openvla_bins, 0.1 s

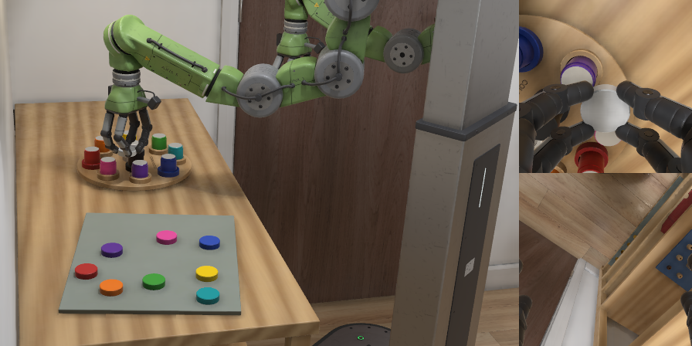R 84 -222 2256, -5 92 39, -60 28 -75, 126, tips 18 -74 147, 18 74 147, -18 74 147, -18 -74 147. L -295 -56 1922, -5 92 38, -57 29 -77, 17, tips 19 16 145, 18 -17 145, -18 -17 145, -18 17 145. Base. Camera 802, 5 -92 -39

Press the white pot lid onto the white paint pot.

128 128 128 128 128 128 255 128 128 128 128 128 128 128 128 128 128 128 128 127 121 145 128 134 131 5 128 128 128 128 128 128 128 128 128 128 128 128 128 128 128
